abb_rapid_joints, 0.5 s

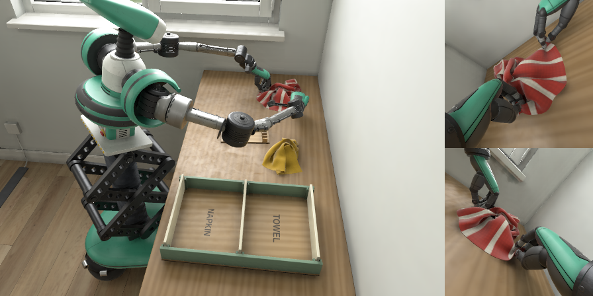R joints 80 49 -78 63 138 -27 -66, 722 -246 24, 37 30 -88, 68 55 48, 0, tips 16 53 119, 24 58 126, 3 53 124, -12 51 122, -27 53 110. L joints 91 7 -85 52 66 -51 22, 695 -47 15, 1 0 -100, -88 48 -1, 0, tips 12 -52 119, 22 -55 125, 3 -59 125, -13 -53 122, -28 -54 109. Torso joints 179. Base. Camera -324 -1186 975, 43 62 -66, 82 -57 0
T_ROB_R: MoveAbsJ [79.7,48.9,-78.3,63.0,137.5,-27.3,-65.9], vmax, fine, tool0;
T_ROB_R: g_MoveTo 0.0;
T_ROB_R: Set_thumb [16.4,53.0,119.4];
T_ROB_R: Set_index [23.6,58.0,125.7];
T_ROB_R: Set_middle [3.1,53.1,124.1];
T_ROB_R: Set_ring [-12.3,51.1,121.8];
T_ROB_R: Set_little [-27.2,53.0,109.5];
T_ROB_L: MoveAbsJ [91.0,7.0,-85.0,52.3,66.1,-50.8,21.7], vmax, fine, tool0;
T_ROB_L: g_MoveTo 0.0;
T_ROB_L: Set_thumb [11.7,-51.9,119.1];
T_ROB_L: Set_index [22.3,-55.2,124.6];
T_ROB_L: Set_middle [3.0,-59.0,125.0];
T_ROB_L: Set_ring [-12.5,-52.6,121.8];
T_ROB_L: Set_little [-27.6,-54.4,109.1];
Set_torso [178.9];
Set_base [0.0,0.0,0.0];

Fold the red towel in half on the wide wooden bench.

T_ROB_R: MoveAbsJ [82.5,51.5,-80.2,67.0,135.0,-26.4,-60.8], vmax, fine, tool0;
T_ROB_R: Set_thumb [20.3,77.6,103.5];
T_ROB_R: Set_index [19.3,34.9,114.6];
T_ROB_R: Set_middle [4.3,44.9,119.9];
T_ROB_R: Set_ring [-12.3,51.6,121.8];
T_ROB_R: Set_little [-27.9,53.6,109.5];
T_ROB_L: MoveAbsJ [92.5,9.1,-84.3,56.6,64.6,-52.6,25.1], vmax, fine, tool0;
T_ROB_L: Set_thumb [19.6,-76.8,103.1];
T_ROB_L: Set_index [19.6,-36.1,115.3];
T_ROB_L: Set_middle [4.6,-46.9,119.9];
T_ROB_L: Set_ring [-12.6,-52.5,121.8];
T_ROB_L: Set_little [-27.6,-54.3,109.1];
